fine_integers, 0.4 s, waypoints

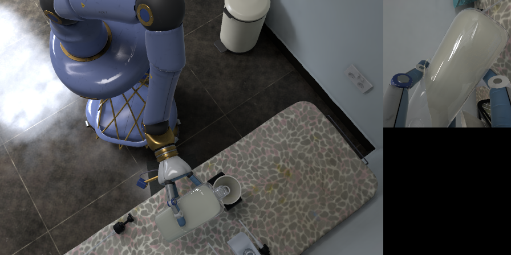R 510 413 923, 84 54 -11, -38 43 -82, 82, tips 0 -42 155, 40 33 153, -41 33 152. Camera 515 429 1729, -28 -6 -96, -19 98 -1
50981,41312,92343,-11743,12147,-2968,8211,0,-4244,15466,4021,3335,15283,-4089,3291,15232

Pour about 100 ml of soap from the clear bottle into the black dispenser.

50469,42303,93468,-10317,13778,-442,6744,0,-1041,14790,2716,1046,15172,-2768,1154,15147
